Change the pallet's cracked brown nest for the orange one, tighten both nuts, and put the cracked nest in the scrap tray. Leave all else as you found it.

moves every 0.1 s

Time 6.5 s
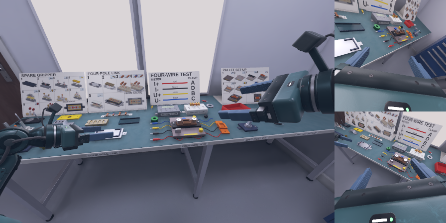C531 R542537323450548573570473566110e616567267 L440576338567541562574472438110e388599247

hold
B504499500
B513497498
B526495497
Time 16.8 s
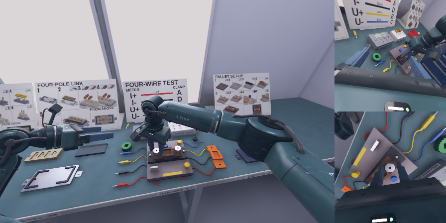C531 R488603336502600500417501556035e554549301 L440576338567541562574472438110e388599247

R500500500500558499500
R500500500500558499500
R500501500501556500500
R500501500501557500500
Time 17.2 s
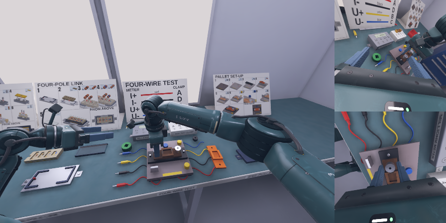C531 R488603336502600500490500599035e554549301 L440576338567541562574472438110e388599247

R500500500500558500500
R500500500500558500500
R500500500500557499500
R500500500500557499500
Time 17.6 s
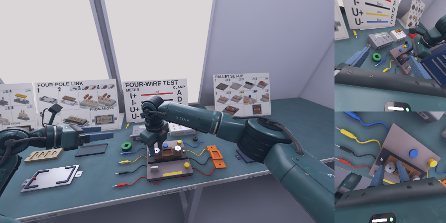C531 R488603336502600500570499572035e553550301 L440576338567541562574472438110e388599247

R500500500500557500500
R500500500501558500500e500506500
R500500500501558499500
R500500500500558499500
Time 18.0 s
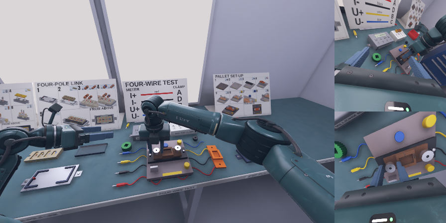C531 R488602336502600500600498492035e553551301 L440576338567541562574472438110e388599247

R500500500500557500500
R500501500500557500500
R500501500500557500500
R500500500500557499500
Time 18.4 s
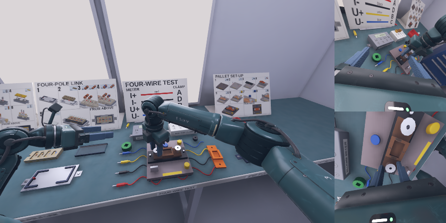C531 R488603336501600500558499419035e553552301 L440576338567541562574472438110e388599247

R501500500500557499500
R500500500501554500500
R500500500500534500500
hold
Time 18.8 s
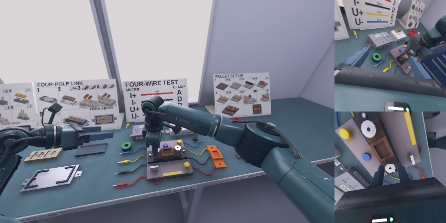C531 R488603336502600500490500400035e553553301 L440576338567541562574472438110e388599247

hold
R500500500500500500500
hold
R500500500500500500465
hold
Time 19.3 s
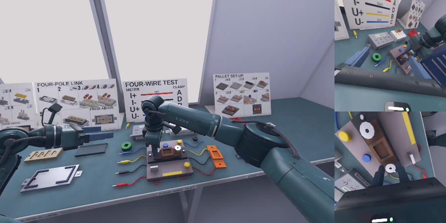C531 R488603336502600500489500401029e553553301 L440576338567541562574472438110e388599247

hold
hold
R500500500501496500500
R500500500500476500500
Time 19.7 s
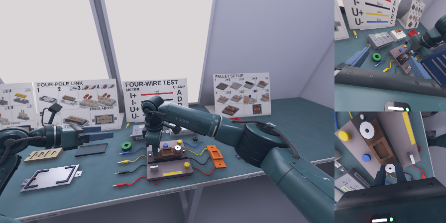C531 R488603336502600500491500400026e553553301 L440576338567541562574472438110e388599247

R500500500500454500500
R500500500500445501500
R500500500500443501500
R500500500500443500500
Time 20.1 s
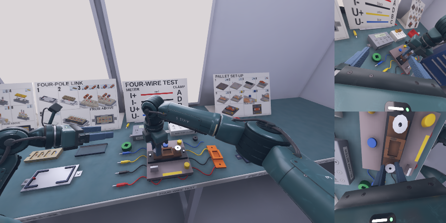C531 R488603336502600500563499422025e553552301 L440576338567541562574472438110e388599247

R500499500500443500500
R500499500499443500500
R500499500499442500500
R500499500500442500500
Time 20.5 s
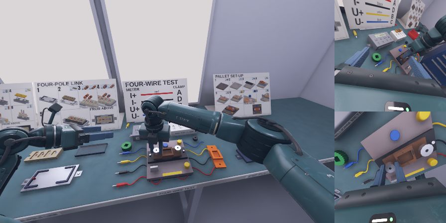C531 R488603336502600500600498498025e553550301 L440576338567541562574472438110e388599247

R500499500500442501500
R500499500499442501500
R499499500499443500500
R499499500500443500500
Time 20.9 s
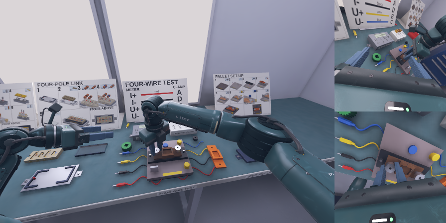C531 R488603336502600500565498576025e553549301 L440576338567541562574472438110e388599247

R499499500500443501500
R500498500499442501500e500503500
R499498500499442501500
R499498500499443501500
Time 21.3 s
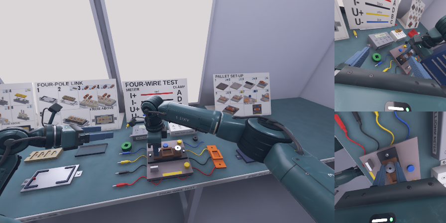C531 R488603336502600500484500599025e554549301 L440576338567541562574472438110e388599247

R499498500499443501500
R499498500499442500500
R499498500499443500500
R499498500499443500500
